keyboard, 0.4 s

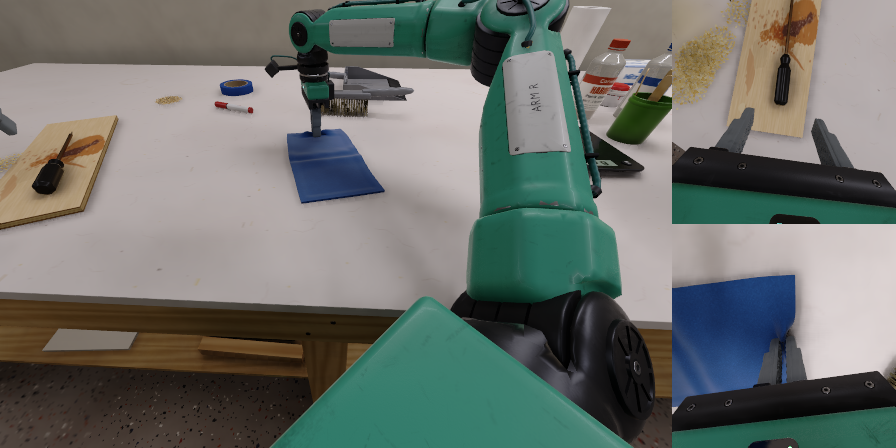R -50 290 670, 0 100 0, -24 0 97, 6. L -503 154 357, -22 85 48, 91 0 41, 70. Camera 306, 0 68 74, 100 0 0

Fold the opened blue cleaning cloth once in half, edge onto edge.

R> d2 r32 s11
